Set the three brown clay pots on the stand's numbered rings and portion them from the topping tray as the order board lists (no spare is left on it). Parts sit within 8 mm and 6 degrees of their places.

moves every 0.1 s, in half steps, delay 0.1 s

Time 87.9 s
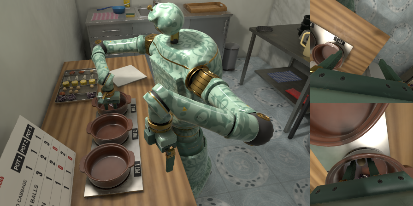C537 R439694486501600501400501497033e420628554 L503643366500600500544500410110e571613365

R501450502
R497430506
R491420514
R478434539500498500500
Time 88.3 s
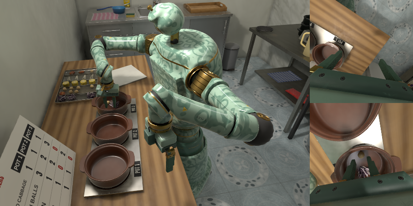C537 R438682487501600501400501497033e420622555 L503643366500600500545500410110e571613365

R462458565500496500500
R452480580500496500500
R449494583502496499500
R449498583503494501500
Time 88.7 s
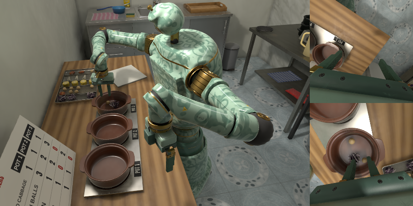C537 R428674504501600501400501494033e424616575 L503643366500600500544500410110e571613365

R448498582
R448500582500496500500
R448500582500494500500
R449502583
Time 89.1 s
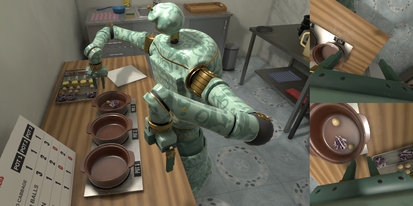C537 R417674522501600500401501490033e433616592 L503643366500600500545500410110e571613365

R447502584503496501500
R445500585503496501500
R447500584501496502500
R448504586501496502500
